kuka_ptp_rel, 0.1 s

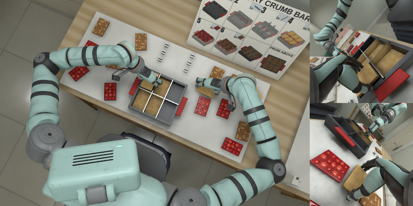R joints 62 59 -53 93 126 -76 -29, 503 -168 33, 0 0 -100, 5 100 0, 74, tips 13 -4 104, 18 84 105, 3 83 105. L joints 61 49 -47 112 111 -83 1, 424 59 71, 2 1 -100, 0 100 1, 49, tips 12 -8 104, 17 -70 105, 3 -70 105. Torso joints 243. Base. Camera 181 -77 1112, 16 7 -98, 41 -91 0

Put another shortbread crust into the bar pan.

R: PTP_REL {A1 1.30, A2 1.85, A3 -0.22, A4 3.87, A5 -2.40, A6 2.42, A7 6.49}
R: GRIP(57.3)
R: SET_thumb({thumb_x 0.2, thumb_y 5.7, thumb_z -0.1})
R: SET_index({index_x -1.0, index_y -3.5, index_z 1.0})
R: SET_middle({middle_x 0.0, middle_y -2.8, middle_z -0.1})
L: PTP_REL {A1 0.60, A2 0.20, A3 0.10, A4 -0.01, A5 0.64, A6 -0.24, A7 0.28}
L: GRIP(56.2)
L: SET_thumb({thumb_x 0.0, thumb_y 2.2, thumb_z 0.0})
L: SET_index({index_x 0.0, index_y -1.5, index_z 0.1})
L: SET_middle({middle_x 0.0, middle_y -2.7, middle_z 0.1})
